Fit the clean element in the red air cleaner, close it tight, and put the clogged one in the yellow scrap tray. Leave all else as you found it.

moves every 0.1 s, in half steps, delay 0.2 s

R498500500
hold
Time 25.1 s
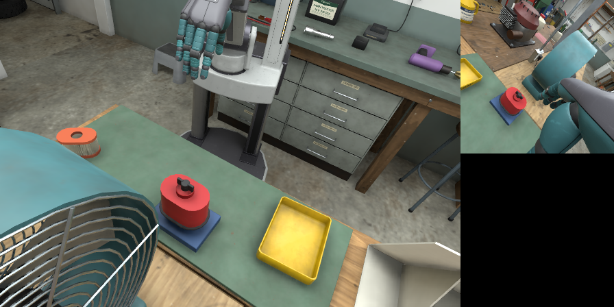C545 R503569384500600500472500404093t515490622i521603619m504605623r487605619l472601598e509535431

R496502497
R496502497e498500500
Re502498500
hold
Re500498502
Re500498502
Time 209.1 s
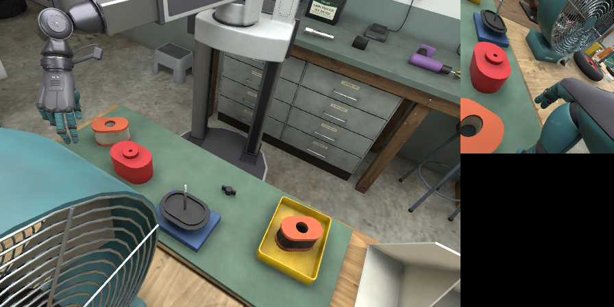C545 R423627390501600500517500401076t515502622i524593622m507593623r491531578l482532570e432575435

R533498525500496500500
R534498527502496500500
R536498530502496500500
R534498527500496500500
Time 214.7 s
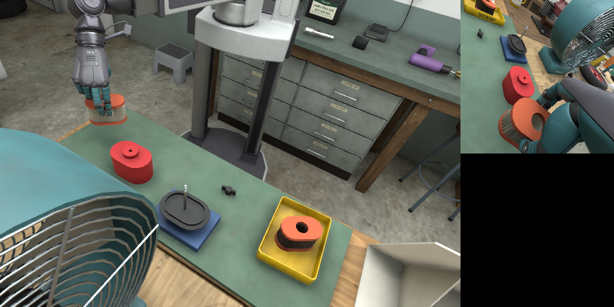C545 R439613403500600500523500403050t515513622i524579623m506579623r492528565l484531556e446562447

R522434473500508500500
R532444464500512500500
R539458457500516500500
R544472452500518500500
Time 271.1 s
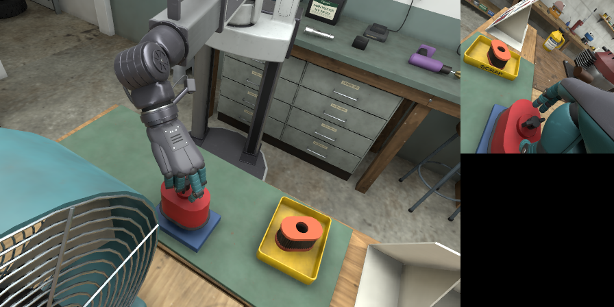C545 R497613341500600499574500433055t515512622i524583623m506583623r492531578l482532570e480563382

R496500497502456498500
R498498500502470498500
R498500500500480498500
R498500500500488500500
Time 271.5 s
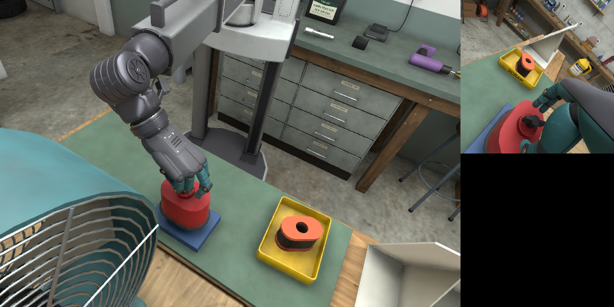C545 R496613341500600500592500461055t515512622i524583623m506583623r492531578l482532570e476563373

hold
hold
hold
Rt500502500i500498500m500497500
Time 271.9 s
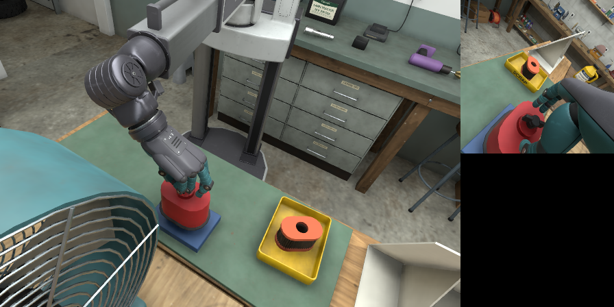C545 R496613341500600500594500466055t515512622i524583623m506583623r492531578l482532570e476564371

Rt500503500i500497500m500495500
Rt500503500i500497500
Rt500503500i500497500m500495500
Rt500503500i500497500m500495500
Ri500497500m500495500
Rt500502500i500496500m500495500
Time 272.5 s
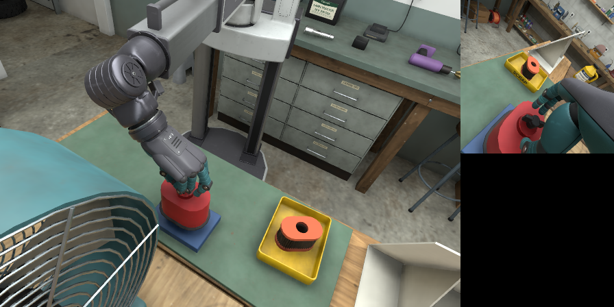C545 R496613341500600500594500466047t515516622i524579623m506577623r492531578l482532570e476564371

Rt500503500i500494500m500495500
Ri500494500m500495500
Rt500503500i500493500m500495500
Rt500504500i500493500m500495500
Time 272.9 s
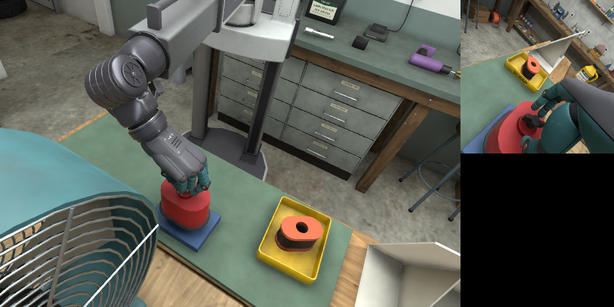C545 R496613341500600500594500466038t515518622i524574623m506570623r492531578l482532570e476564371

Rt500504500i500493500m500495500
Rt500504500i500493499m500495500
Rt499504500i500493499m500495500
Rt499504500m500495500
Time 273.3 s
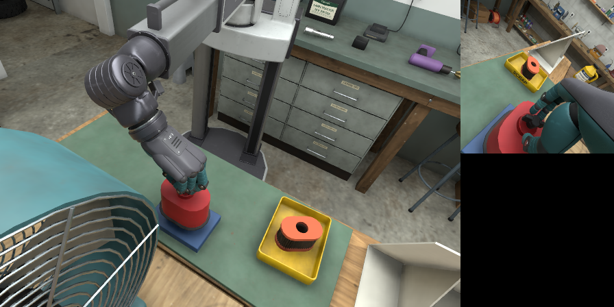C545 R496613341500600500594500466027t516522622i524565623m506564623r492531578l482532570e476564371

Rt500505500m500495500
Rt500505500i500503500m500500499
Rt500505500m500501499
Rt500505500
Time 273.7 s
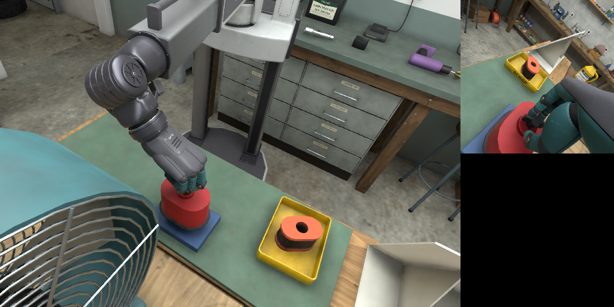C545 R496613341500600500594500466018t515527622i524561623m506560623r492531578l482532570e476564371

Rt500505500i500502500
Rt500505500i500502500m500501500
Rt500505500
Rt500501499
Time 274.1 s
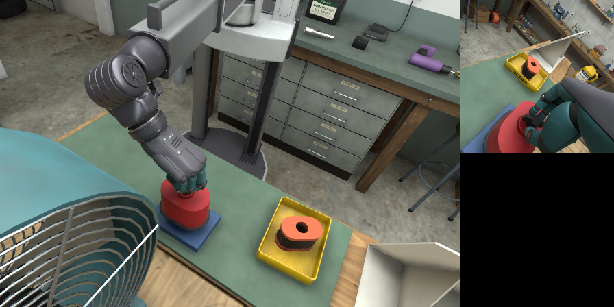C545 R496613341500600500594500466015t515533622i524564623m506562623r492531578l482532570e475564371

Rt501508497i499497500m500496499r500499498l501500499
Rt502515494i499493499m499492497r500499496l501499496
Rt502520492i498490498m499490496
Ri499493498r500499496l502499496
Rt502519492i499493498m500490496r500499496l502500496
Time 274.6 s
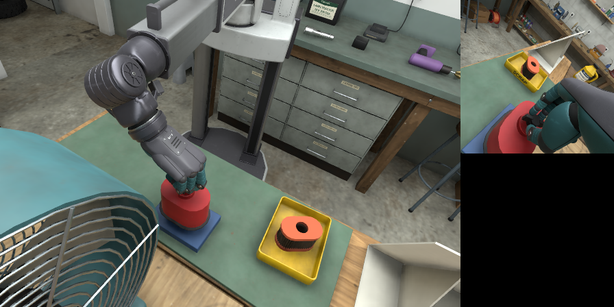C545 R496613341500600500594500466010t516536621i523562622m506561622r492531576l482532568e475564371

Rr500499496l501500496
Rr500499496l501499496
Rr500499496l500499496
R500498500500504500500r500499496l500500496
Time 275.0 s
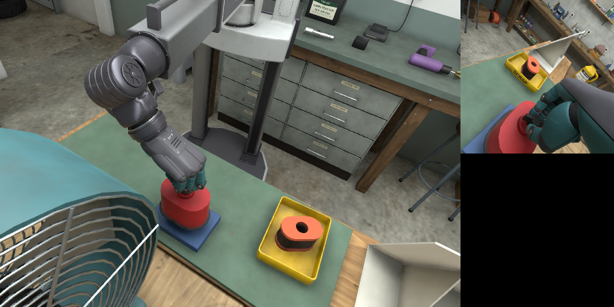C545 R496613341500600500594500466009t515536621i523561622m506560622r492530572l484531562e475564371

R500498500500512500500
R500500500500522500500r500499496
R500500500500532498500
R500498500500536500500r500500496l500500499
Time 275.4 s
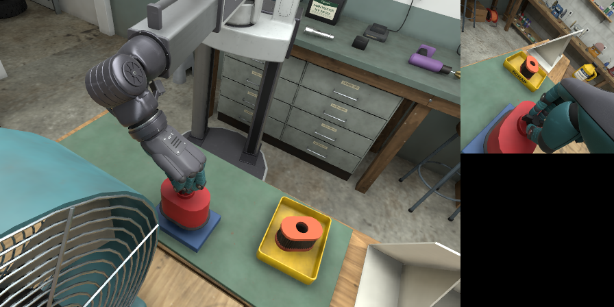C545 R496613341500600500593500462009t515536621i523561622m506560622r492528568l483531558e476564372

R500498500500538500500
R500498500500540500500
R500500500500540500500
R500498500500538500500
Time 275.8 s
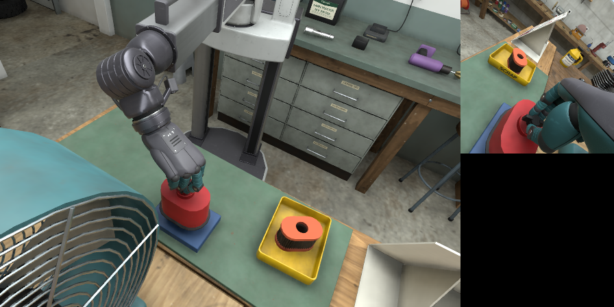C545 R496613341500600500579500438009t515536621i523561622m506560622r492528565l483531557e479564380

R500498500500538500500
R498498500498540500500
R498500500498540500500
R500500500500540500500
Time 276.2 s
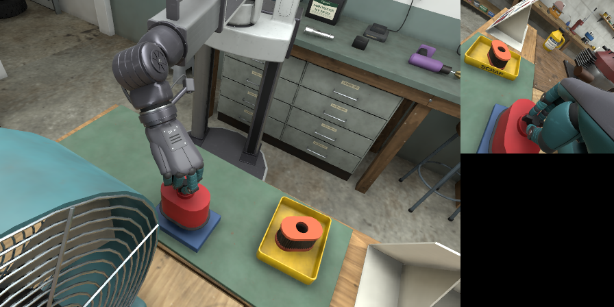C545 R496613342500600501559500419009t515536621i523561622m506560622r492528565l483531557e483564386

R500500498500538500500t501513495i500498500m499493498r500501498
R498500498500538500500t502515494i500497499m499492497
R498500498500538502500t502518493i499496499
R498500498500538502500t502520491i499494498m500490495
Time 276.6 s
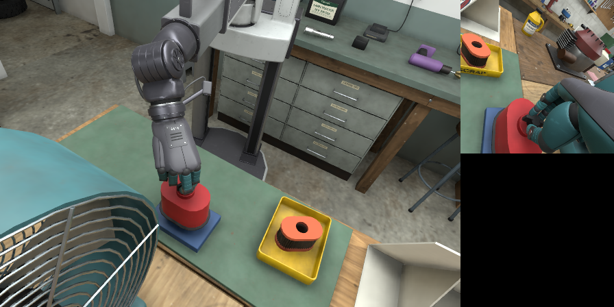C545 R496613342501600500537500407010t515536622i523561622m506560622r492528565l483531556e488564390

R498498498500538500500
R498498498500540500500
R498498498500540500500i499495499
R498498498500538500500
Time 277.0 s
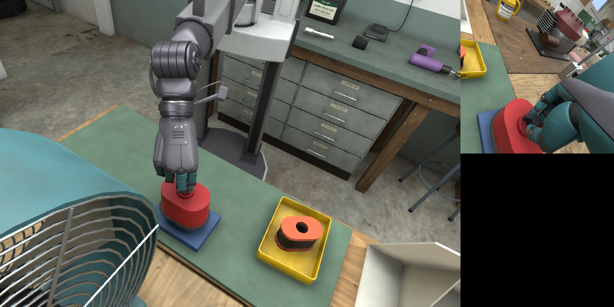C545 R496613342501600500507500400009t515536621i523560622m507560622r492529564l483531556e496564394

R498498498500538502500
R498498498500540502500
R496498497500540500500
R496498497500538500500
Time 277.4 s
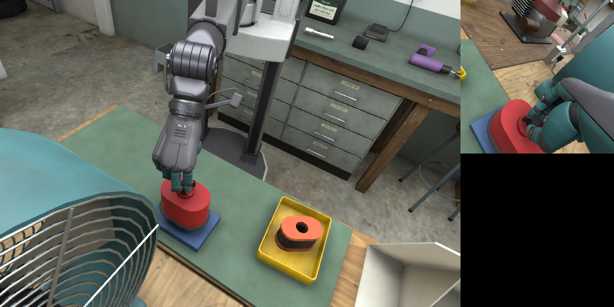C545 R496613342500600500479500402009t515536621i523560622m507560622r492529564l483531556e503564394

R496498499500538500500
R496498499502540500500
R496498497502540502500
R496498497500538502500
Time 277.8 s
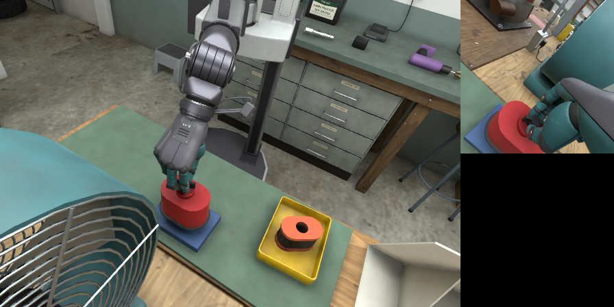C545 R496613342501600499453500412009t515536621i523561622m507560622r492529564l483531556e509564393

R496498497500538500500
R496498497502540500500t504520491
R496498497502540500500
R496498497500538500500
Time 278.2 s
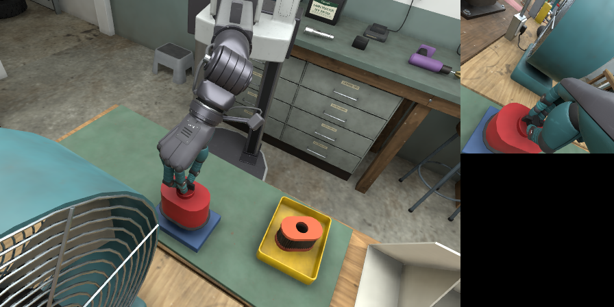C545 R497613342500600499433500426009t514536621i523560622m507560622r492529564l483531556e513564390

R496498499500538500500
R496498499502540500500
R496500497502540500500
R496500497502538500500
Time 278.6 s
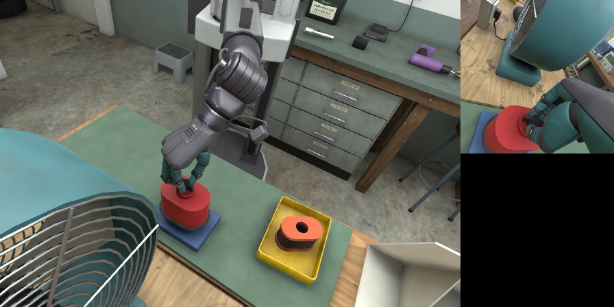C545 R497613342501600499413500450009t515536621i523561622m507560622r492529564l483531556e519564383

R496498499502538500500
R496498499502540500500
R496498497502540500500
R496498499502540500500
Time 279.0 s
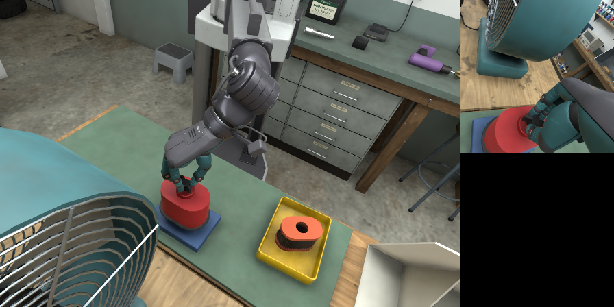C545 R497613342500600500403500476009t515536621i523561622m507560622r492529564l483531556e522564376

R496498499500538500500
R496498499500538500500
R494498499502538500500
R494498499502540500500
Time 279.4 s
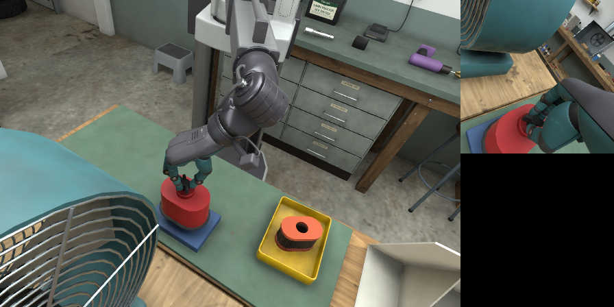C545 R497613341500600499400500500009t515536621i523561622m507560622r492529564l483531556e524564370

R494498499502540500500
R494498499502536498500
R496498499502528498500
R496498501500518500500
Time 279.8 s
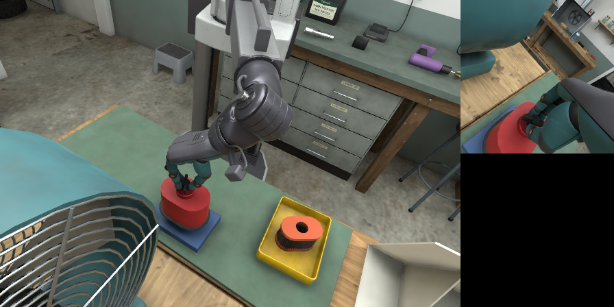C545 R497613341500600500405500531009t515536621i523561622m507560622r492529564l483531556e523564361

hold
hold
Rt502515494i499496499m499492497
Rt501505498i500499500m500497499r500500499
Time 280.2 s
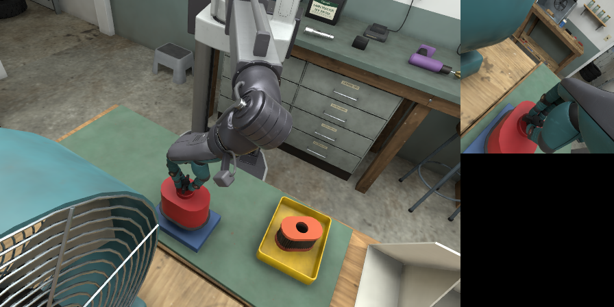C545 R497613341500600500409500541010t515536621i523561622m507560622r492529564l483531556e523564359

Rt500499500i500501500m500501500r499500500
Rr499500500
Ri500501500m500501500r500500499
Rt500500499i500502500m500501500r501500500
Rt500498499i500503500m500503500
Rt500492499i500508500m500507500r500500503l500500504
